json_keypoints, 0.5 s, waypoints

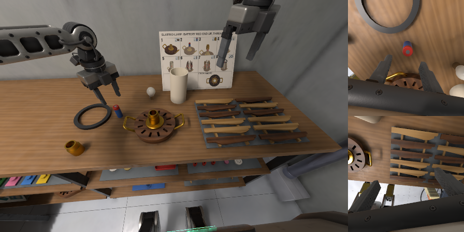R 473 -230 272, 0 0 -100, 33 -94 0, 110. L 515 215 121, 0 0 -100, 75 -66 0, 55. Base. Head -5 48. Camera 119 -7 423, 67 -6 -74, -9 -100 0
{"right": {"points": [472.7, -230.4, 392.2, 451.4, -169.0, 272.2, 493.9, -291.8, 272.2]}, "left": {"points": [515.5, 214.6, 240.8, 543.4, 190.1, 120.7, 486.7, 239.5, 120.9]}, "base": [0.0, 0.0, 0.000], "head": [-0.088, 0.836]}

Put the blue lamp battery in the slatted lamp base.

{"right": {"points": [472.6, -230.5, 392.0, 451.3, -169.0, 272.0, 493.8, -291.9, 272.0]}, "left": {"points": [521.8, 211.0, 189.3, 549.7, 186.5, 69.2, 493.0, 235.9, 69.4]}, "base": [0.1, 0.0, 0.000]}
